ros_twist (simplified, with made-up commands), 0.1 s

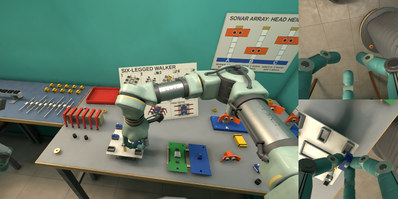R 447 -53 120, 9 -3 -100, -93 35 -9, 8, tips 0 -17 146, 7 7 144, -7 7 144. L 347 288 282, 0 0 -100, 0 -100 0, 30, tips 0 23 147, 20 -11 147, -20 -11 147. Base. Head -13 38. Camera 109 -18 603, 76 -18 -62, -23 -97 0

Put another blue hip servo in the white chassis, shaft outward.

right_twist: {linear: {x: 0.000, y: -0.003, z: -0.046}, angular: {x: 0.00, y: 0.00, z: 0.00}}
right_gripper: {position: 0.000}
right_thumb: {thumb_x: 0.000, thumb_y: 0.000, thumb_z: 0.000}
right_index: {index_x: 0.000, index_y: 0.000, index_z: 0.000}
right_middle: {middle_x: 0.000, middle_y: 0.000, middle_z: 0.000}
left_twist: {linear: {x: 0.000, y: 0.000, z: 0.000}, angular: {x: 0.00, y: 0.00, z: 0.00}}
left_gripper: {position: 0.030}
left_thumb: {thumb_x: 0.000, thumb_y: 0.000, thumb_z: 0.000}
left_index: {index_x: 0.000, index_y: 0.000, index_z: 0.000}
left_middle: {middle_x: 0.000, middle_y: 0.000, middle_z: 0.000}
cmd_vel: {linear: {x: 0.000, y: 0.000}, angular: {z: 0.00}}
head: {pan: 0.00, tilt: 0.00}
